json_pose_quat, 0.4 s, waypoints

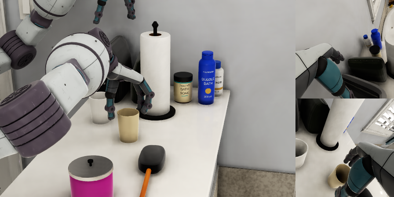R 686 -234 99, 0 0 -100, 100 0 0, 84, tips 21 5 154, 30 109 155, 6 109 155. L 842 121 298, 0 0 -100, -100 0 0, 119, tips 21 13 152, 30 -130 154, 6 -130 154. Camera 17 -1432 687, 49 79 -37, 85 -53 -1
{"right": {"position": [0.686, -0.234, 0.099], "rotation": [0.000, -0.707, -0.707, 0.001], "gripper": 0.084, "thumb": [0.021, 0.005, 0.154], "index": [0.030, 0.109, 0.155], "middle": [0.006, 0.109, 0.155]}, "left": {"position": [0.842, 0.121, 0.298], "rotation": [0.000, 0.707, -0.707, 0.000], "gripper": 0.119, "thumb": [0.021, 0.013, 0.152], "index": [0.030, -0.130, 0.154], "middle": [0.006, -0.130, 0.154]}}

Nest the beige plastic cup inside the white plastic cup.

{"right": {"position": [0.686, -0.234, 0.078], "rotation": [0.000, -0.707, -0.707, 0.000], "gripper": 0.064, "thumb": [0.022, 0.016, 0.154], "index": [0.030, 0.098, 0.155], "middle": [0.006, 0.099, 0.155]}, "left": {"position": [0.842, 0.120, 0.299]}}
